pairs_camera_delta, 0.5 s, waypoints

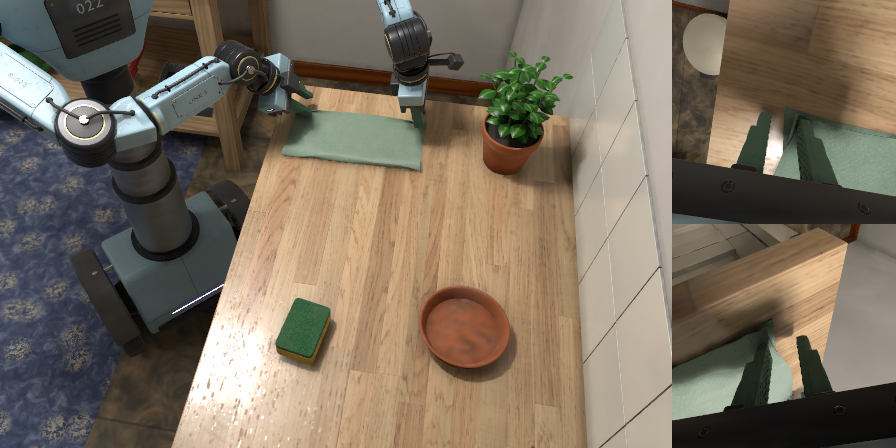R -64 -258 1342, 57 21 79, 7 -98 21, 26. L 176 -228 1327, 22 52 82, -17 85 -49, 26. Camera 1877, 0 -58 -81

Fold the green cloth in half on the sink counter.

R: position x=+2 y=-15 z=+12 rotation rx=+4.3 ry=+0.6 rz=-0.4 | L: position x=+2 y=-15 z=+11 rotation rx=+4.3 ry=+0.3 rz=-0.8
